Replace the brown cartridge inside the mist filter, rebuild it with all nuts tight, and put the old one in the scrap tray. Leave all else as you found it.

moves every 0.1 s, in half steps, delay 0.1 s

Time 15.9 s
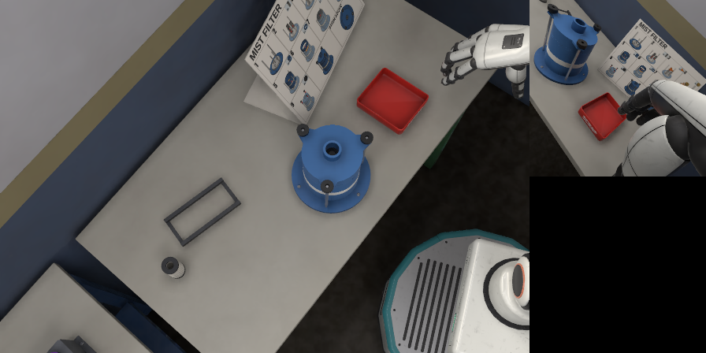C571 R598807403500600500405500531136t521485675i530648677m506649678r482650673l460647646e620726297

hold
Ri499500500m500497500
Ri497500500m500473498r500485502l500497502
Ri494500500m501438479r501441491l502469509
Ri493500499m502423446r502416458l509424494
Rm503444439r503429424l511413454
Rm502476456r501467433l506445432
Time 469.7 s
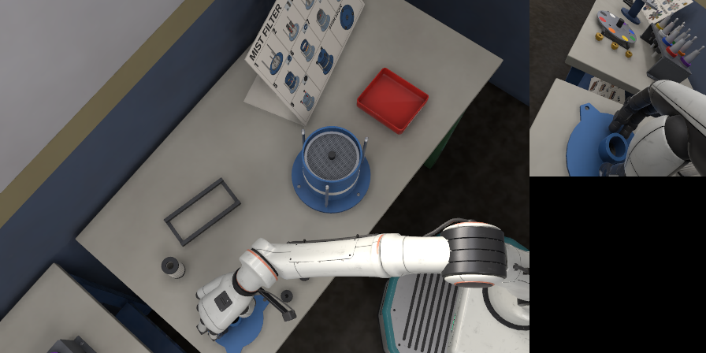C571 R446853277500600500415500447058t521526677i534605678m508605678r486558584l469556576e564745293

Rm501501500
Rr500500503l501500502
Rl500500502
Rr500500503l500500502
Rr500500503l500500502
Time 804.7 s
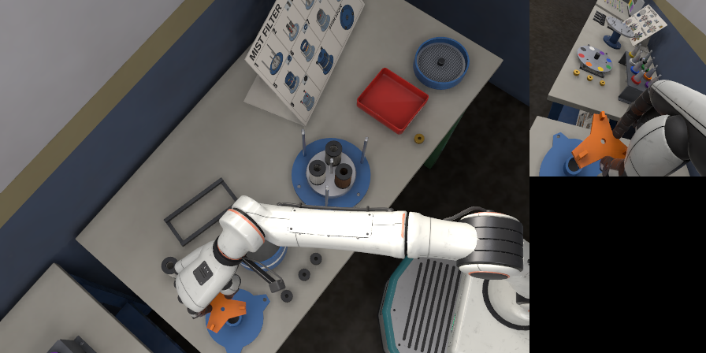C571 R442813282501600493415497447018t523539676i523592678m509564589r486561579l469559572e569741295

R502572501
R506572502
R506570502
R504570501t505532490
R502564501
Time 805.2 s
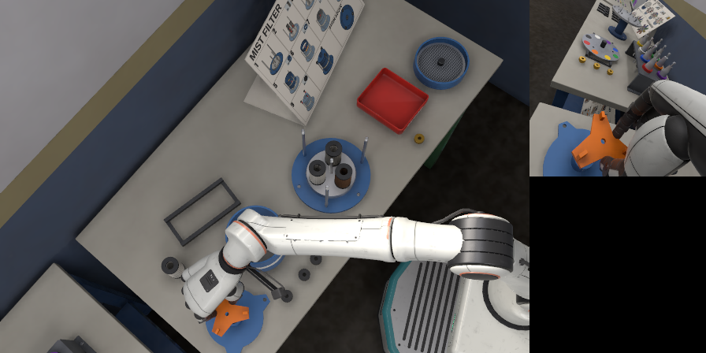C571 R442833282501600493415497447018t524539676i523592678m509564589r486561579l469559572e566743296

R504554501
R504542501
R502532501
R502518501
Rt502531490
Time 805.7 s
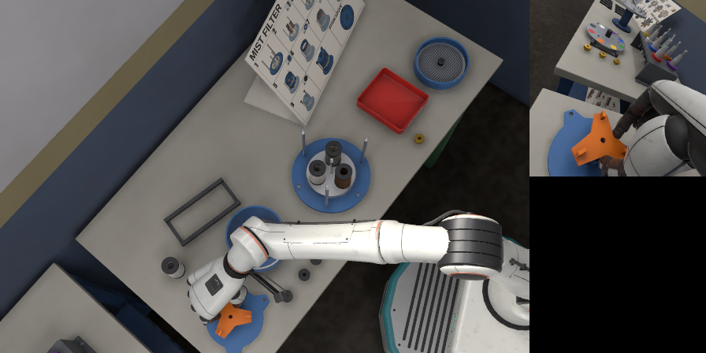C571 R442845282501600493415497447018t525539676i523592678m509564589r486561579l469559572e563746296

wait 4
R503496503
hold
hold
hold
R504502501t501531490
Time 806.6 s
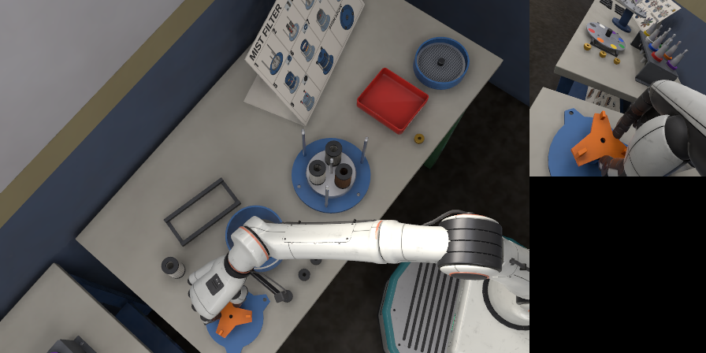C571 R443844282500600493415497447018t525539676i523592678m509564589r486561579l469559572e563745296

R504504501
R502504501
hold
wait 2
R503498503
R501502502
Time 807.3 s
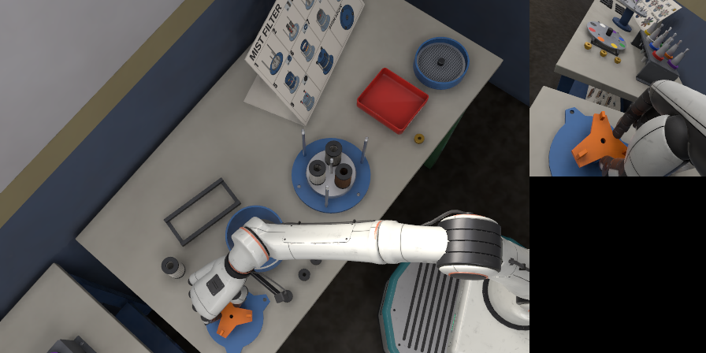C571 R443846282500600493415497447018t524539676i523592678m509564589r486561579l469559572e563746296

R501506502
R501508502
hold
R501500502
hold
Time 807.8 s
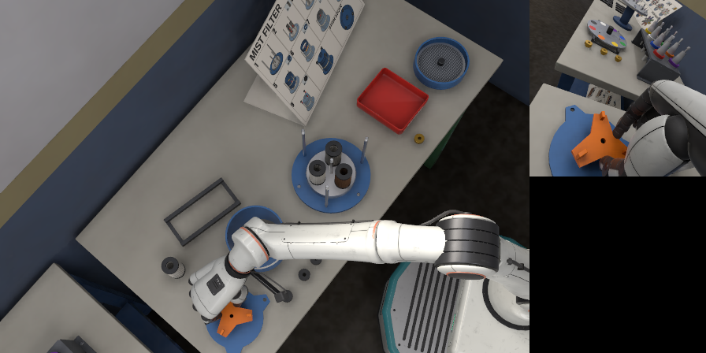C571 R442847282500600493415497447018t524539676i523592678m509564589r486561579l469559572e562746297

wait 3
R502500501
R502502501
R504502501
R504502501
hold
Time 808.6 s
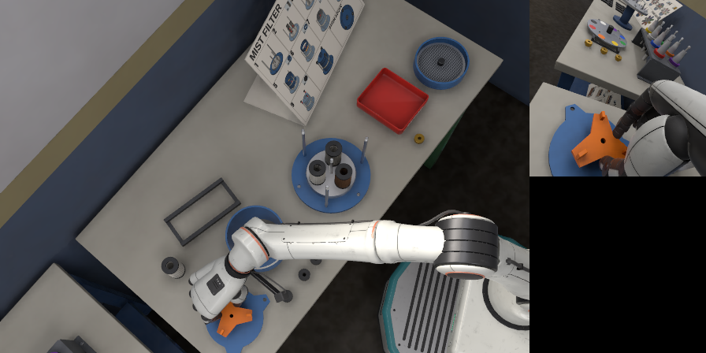C571 R443848282500600493415497447018t524539676i523592678m509564589r486561579l469559572e562747297

R502502501
R502502501
R502502501
R502502501
R502502501
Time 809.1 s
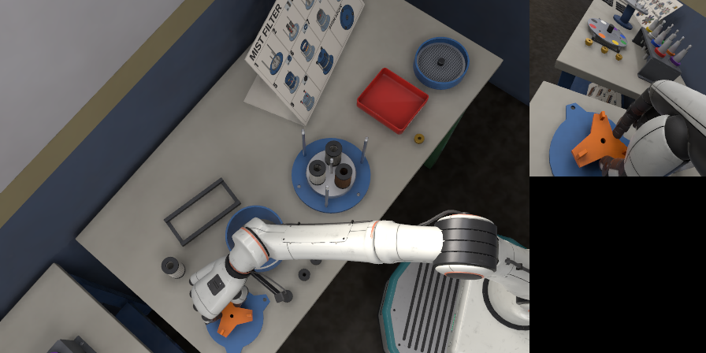C571 R442849282500600493415497447018t524539676i523592678m509564589r486561579l469559572e561747297

R502502501
hold
R502498501
Rt501531490
hold
hold
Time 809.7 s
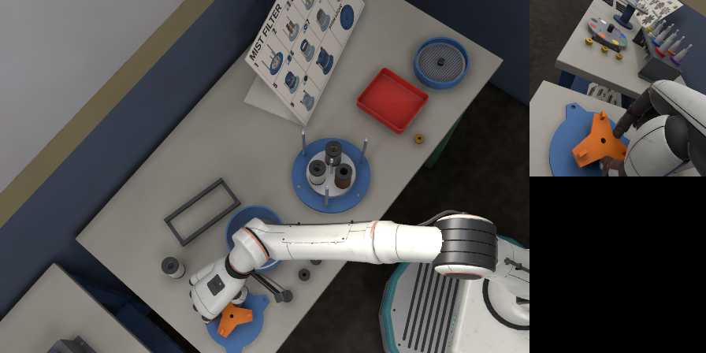C571 R442850282500600493415497447018t523539676i523592678m509564589r486561579l469559572e561747297

hold
hold
R504498501t501525493i502474492
Rt500510498i500490498
Rt500499500i501500500
Rt500499500i501501500
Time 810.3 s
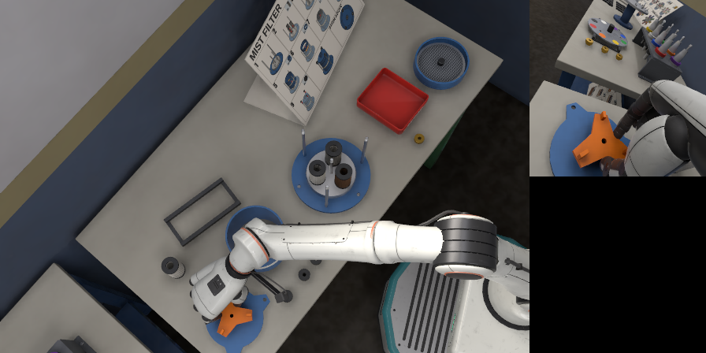C571 R442850282500600493415497447020t522538676i522593679m509564589r486561579l469559572e561747297

Rt500498500i501501500
Rt500498500i500502500
Rt500495500i500505500m500499502r500499501l500499501
Rt500490500i500512499m500499507r500498506l501498505
Rt499491500i499511499m500499508r500498505l500498504
Rm500500509r500498509l501498508
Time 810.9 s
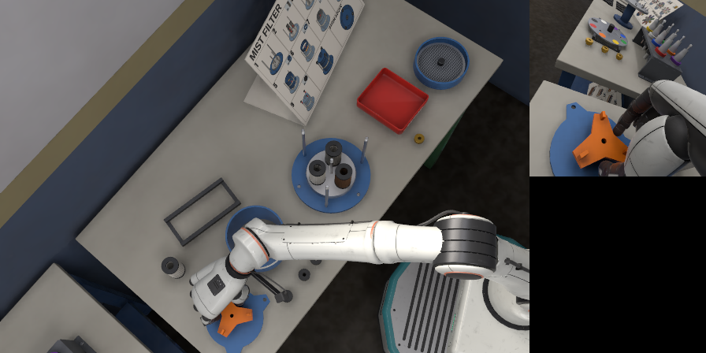C571 R442850282500600493415497447035t522528676i523605678m509563595r486559584l469557576e561747297

Ri498502500m500500508r500500506
Rm500499507r500500505l501500504
Rr500500503l500500502
Rr500500503l500500502
Rm500500501r500499502
Rr500499502l501500502
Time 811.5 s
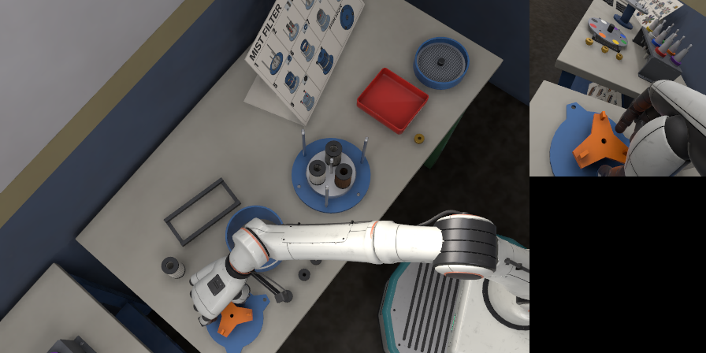C571 R442850282500600493415497447038t521526676i521607678m509562605r486557593l470556584e561747297

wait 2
R502492501
R502484501
R504470501
R503456503
R501442502
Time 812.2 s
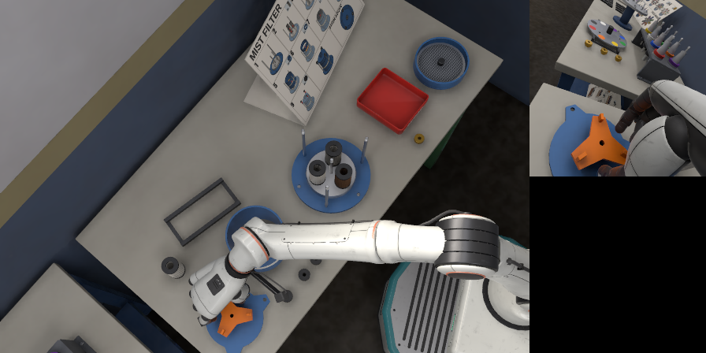C571 R443845282500600493415497447038t521526676i521607678m509562605r486557594l470556585e563745296

R501430502
R502420501
R502414501
R504414501
R508416507
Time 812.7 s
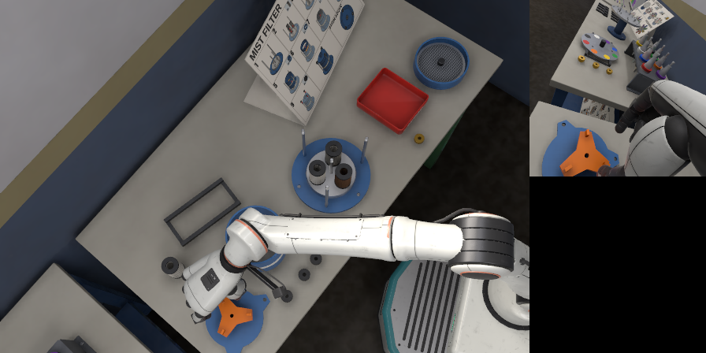C571 R442825282500600493415496447038t521526676i521607678m509562605r486557594l470556585e568741296

R522422519500502500500
R535432536501504498500
R548450548501506498500
R554468556502506499500
R560478559502504499500
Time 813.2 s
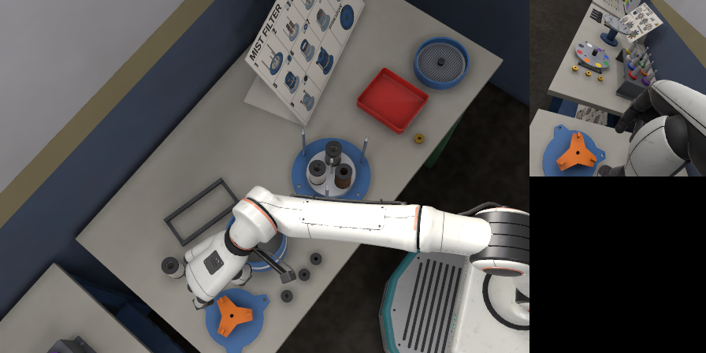C571 R451808291500600494413497450038t521526676i521607678m509562605r486557594l470556585e579735297

R563482561502504499500
R561484560502506499500
R560486559
R561486562501504496500
R562486564503506497500
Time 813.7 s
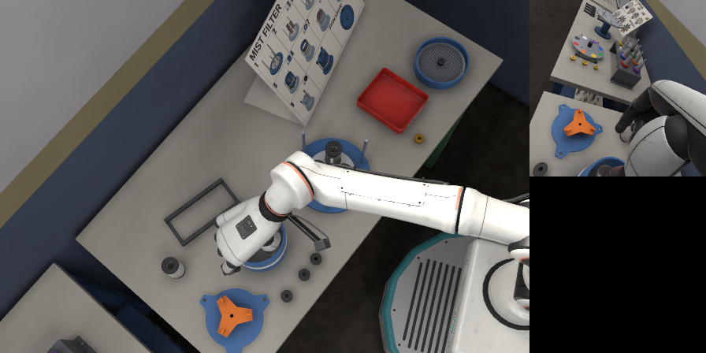C571 R467803307499600495411497454038t521526676i521607678m509562605r486557594l470556585e593730298

R563486562
R561486560502504499500
R563486562503506497500
R563484562503506497500
R560486564503504497500
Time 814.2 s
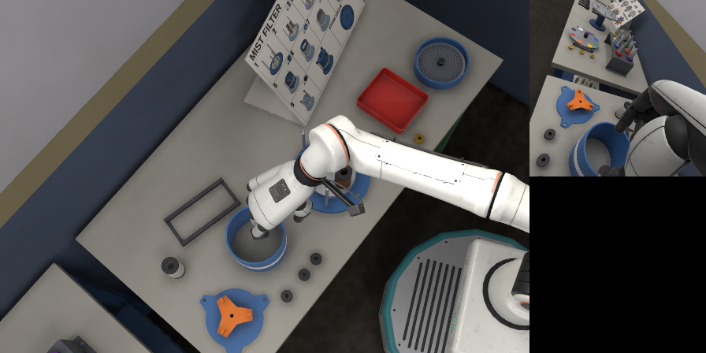C571 R483799325499600497409498459038t521526676i521607678m509562605r486557594l470556585e603727297

R561486562503504497500
R563486562501504496500
R561486560502504499500
R560486559502506499500
R560486559503506497500
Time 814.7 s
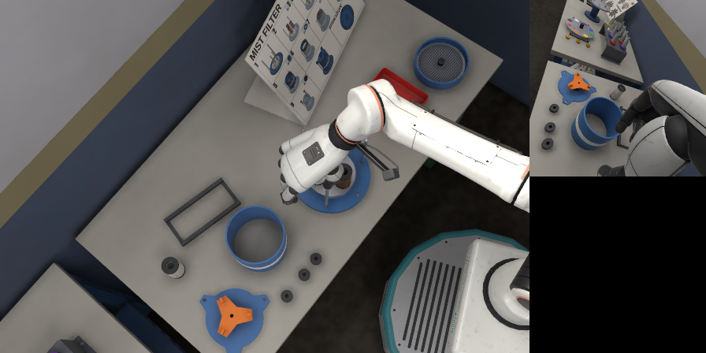C571 R499795342498600499407498463038t521526676i521607678m509562605r486557594l470556585e610726296

R559490561
R556496563
R553510562
R546528555
R528550538
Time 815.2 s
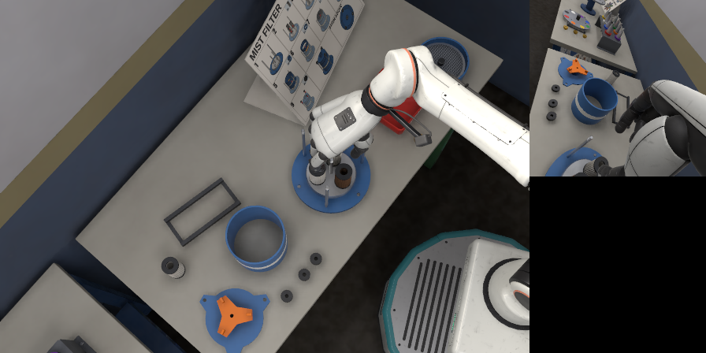C571 R514795358499600500406499465038t521526676i521607678m509562605r486557594l470556585e611726298

R512566516
R503564505
R502552501
R502534499
R501520498
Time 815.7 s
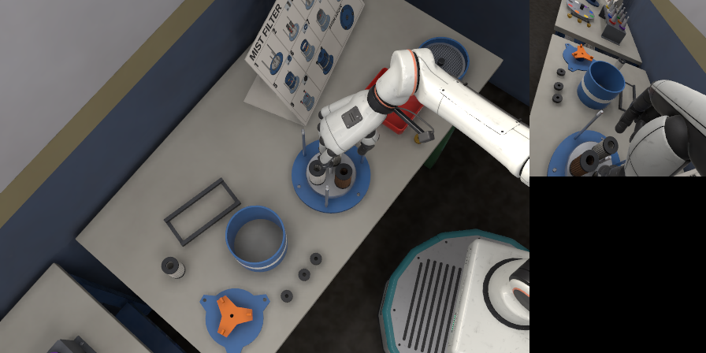C571 R517810362500600500406500465038t521526676i521607678m509562605r486557594l470556585e609727301

R502508499
hold
hold
hold
hold
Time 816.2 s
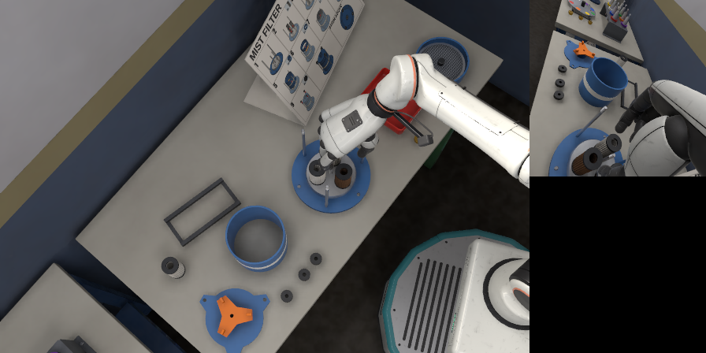C571 R517812362500600500406500465038t521526676i521607678m509562605r486557594l470556585e609727301

hold
R501500498
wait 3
R501506498t500501500
R502514499t500506500i501495500m500500499r500500499l500500499
R502524499t500502500i500498500m500500501r500500501l500499500
R502530501t500504500i500496500m500500499r500500499
R500534500t500499500i499500500m500500501r500500501
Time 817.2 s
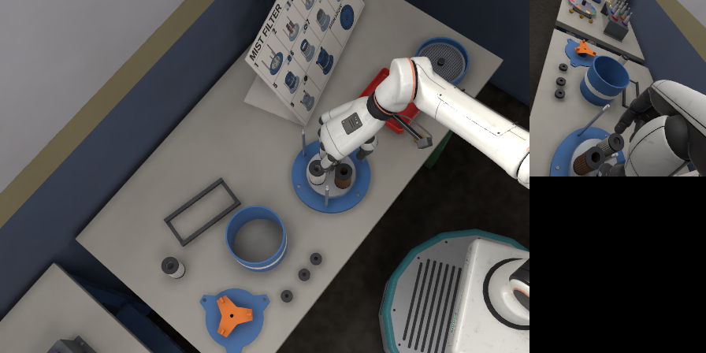C571 R517816362500600500406500465033t522529676i522605678m509562605r486557594l470555584e608727301

R502534501
R502534499
R502530501
R502522501
R502516501
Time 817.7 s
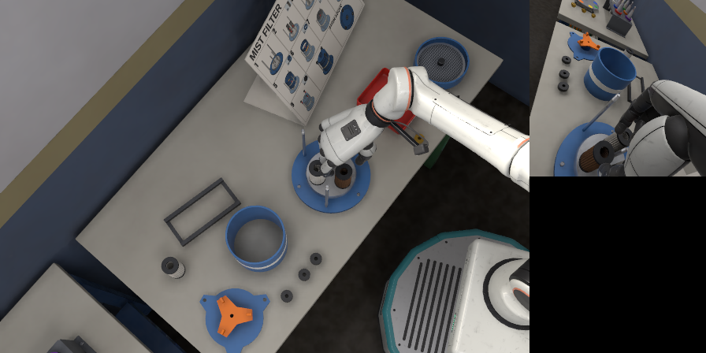C571 R517825362500600500406500465033t522529676i521605678m509562605r486557594l470555585e607728304

R502508499
hold
hold
hold
R501502498500502500500
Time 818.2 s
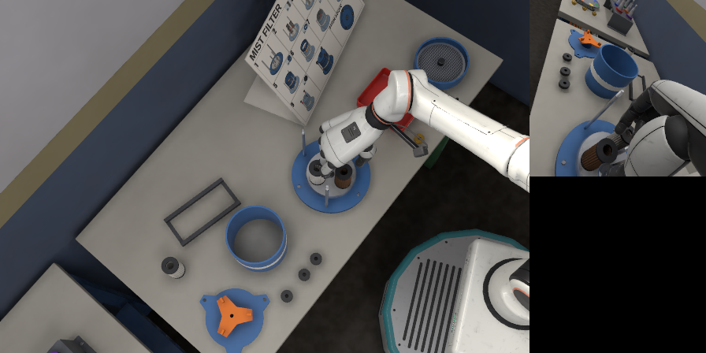C571 R517827362500600500406500465033t522529676i521605678m509562605r486557594l470555585e607728304

R501508498
R501510498
R502510501
R502510499
R502512499
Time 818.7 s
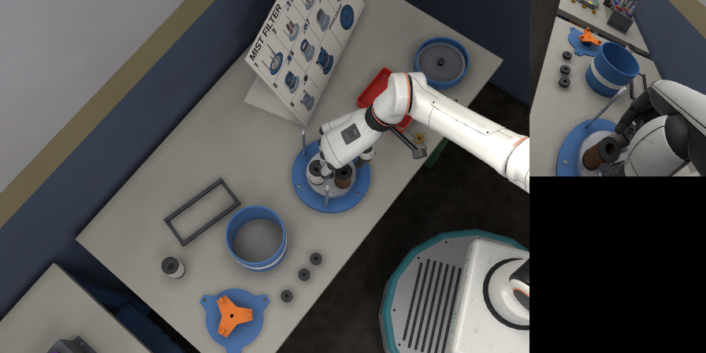C571 R517830362500600500406500466033t522529676i521605678m509562605r486557594l470555585e606728304

R500510500
R500510500
R501508498501500502500
R501508498
R501508498
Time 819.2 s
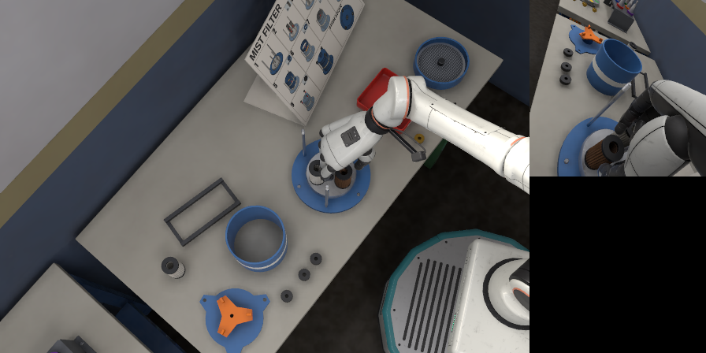C571 R517833362499600500406499466033t522529676i521605678m509562605r486557594l470555585e606728305

R501508498
hold
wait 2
Rt500505500i500495500
hold
hold
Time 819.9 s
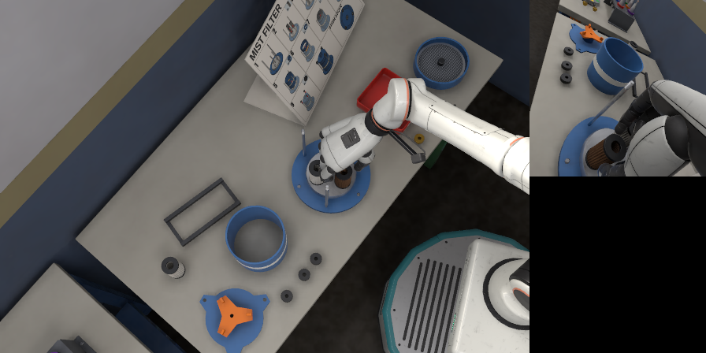C571 R517834362499600500406499466030t522531676i521603678m509562605r486557594l470555585e605728305

Rt500504500i500495500
hold
Rt500503500i500495500
Rt500504500i500495500
Rt500499500i500499500
Rt500505499i501494499m500500499r500500498l500501499
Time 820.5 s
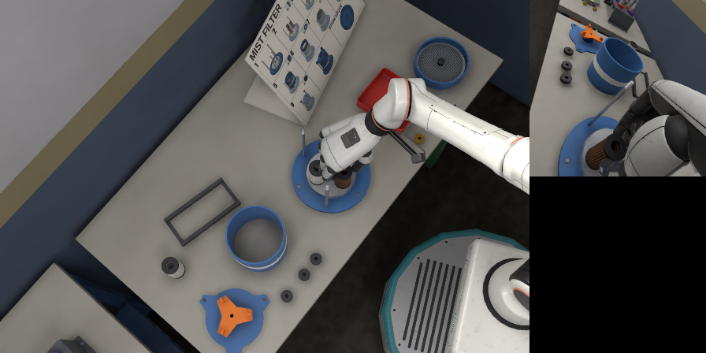C571 R517834362499600500406499466022t522536677i521597678m509562605r486557594l470555585e605728305

Rt500512497i501488497m500500496r500500496l501501497
Rt501518496i502483496m500499495r500500496l501501496
Rm500500495r500500496l501501496
Rt502517496i502483496m500500495r500500496l501501496
Rm500500496r500500496
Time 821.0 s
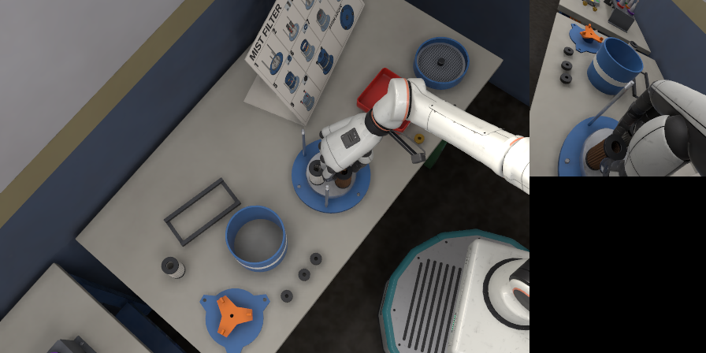C571 R517834362499600500406499466020t521537676i522595678m509561600r486557589l470557580e605728305

Rm500500496r500501496l500501497
Rm500500496r500501496l500500497
hold
R502498501m500500496r500501496l500501497
R502494501
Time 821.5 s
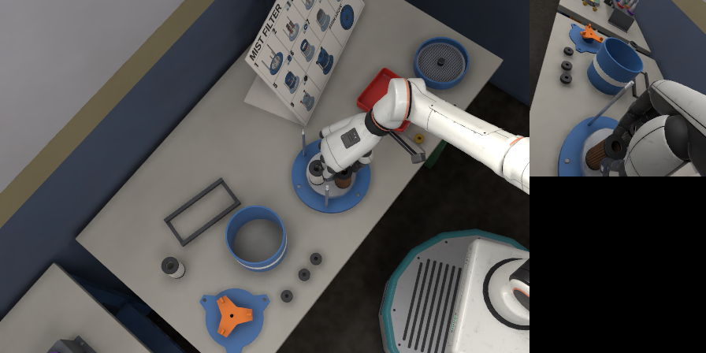C571 R517834362499600500406499466020t522537676i522595678m509562594r486558584l470557575e605728305

R502490499m500501497r499501497l500501498
R502488499t501517496m500502498r499502498l500501498
R502490499
R502490501
R502490501
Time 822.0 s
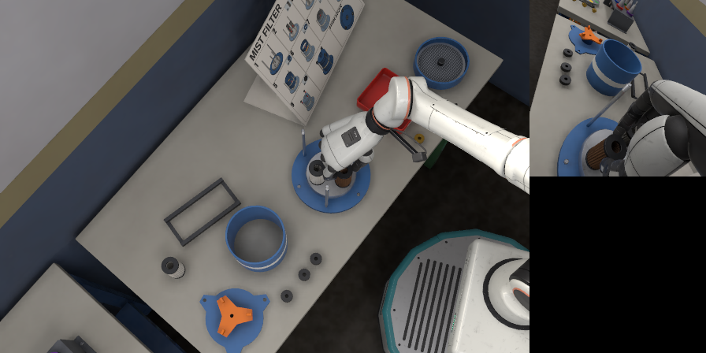C571 R517832362499600500406499466021t522537676i521595678m509563590r486560580l469559572e606728304

R502490499
R501492498
R500492500
R500490500
R501488498
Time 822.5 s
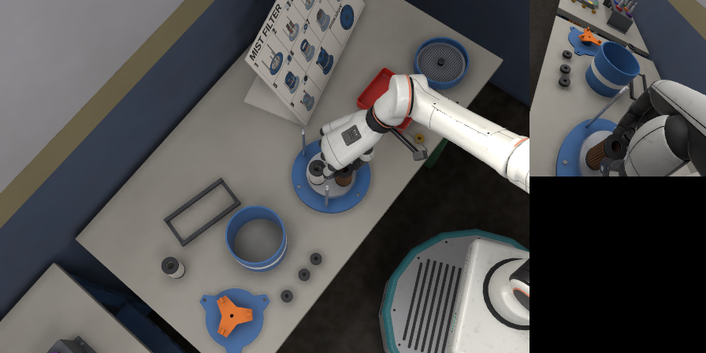C571 R517830362499600500406499466021t522537676i521595678m509563590r486560580l469559572e607728304

R501490498
R500490500
R500490500
R501490498
R502492499
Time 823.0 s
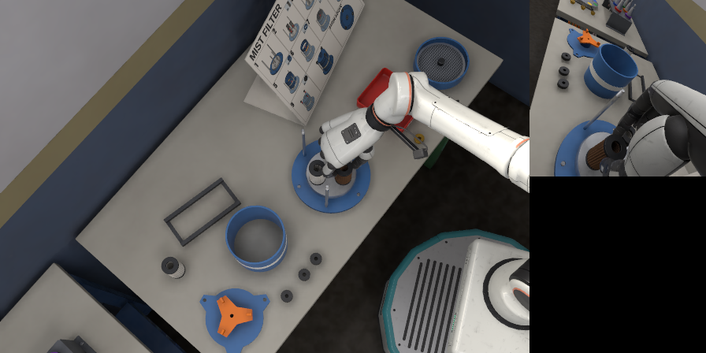C571 R517827362499600500406499466021t522537676i521595678m509563590r486560580l469559572e607728303

R502494501
hold
hold
hold
R501492498
R500484500
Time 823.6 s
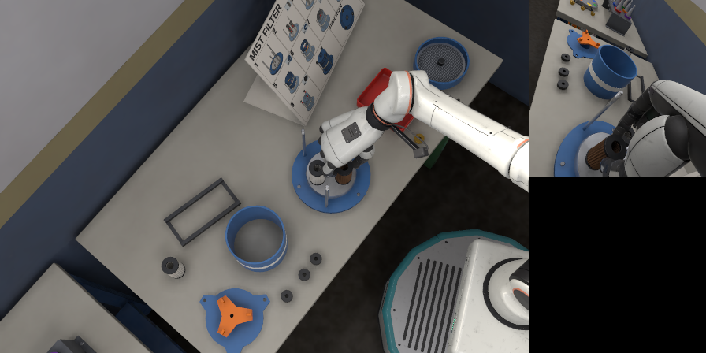C571 R517826362499600500406499466021t522537676i521595678m509563590r486560580l469559572e607727303

R500470500
R500456500
R502440501
R504428499
R502416499
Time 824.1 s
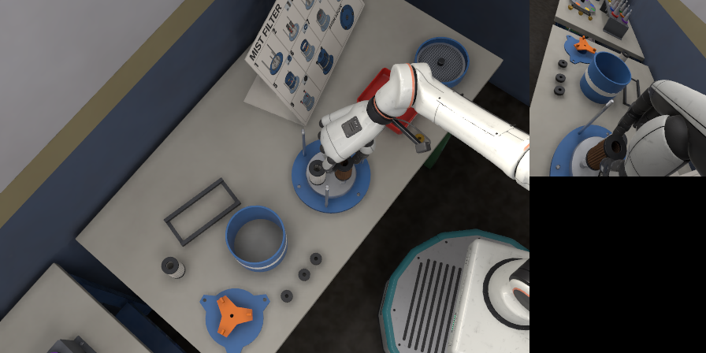C571 R517815362499600501406499466021t522537676i521595678m509563590r486560580l469559572e610727300

R501410498
R501412498
R503414503
R511424518499504498500
R521438535499508498500
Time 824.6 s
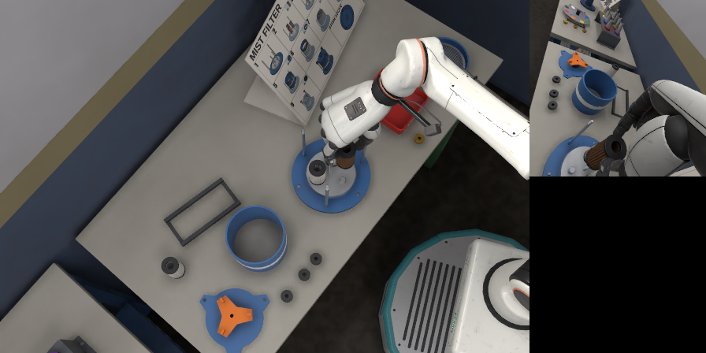C571 R518791363499600501406499466021t522537676i521595678m509563590r486560580l469559572e611726298

R530466553498512499500
R539488566500514500500
R543500571500514500500
R545502572500516500500
R547502574501516498500
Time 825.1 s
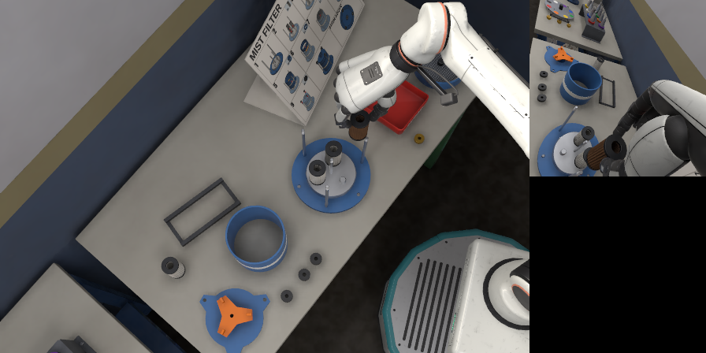C571 R527785379499600500402499478021t522537676i521595678m509564590r486560580l469559572e610727304

R547502572501516498500
R545502572502516499500
R545502574502516499500
R545502574502516499500
R545504574501516498500
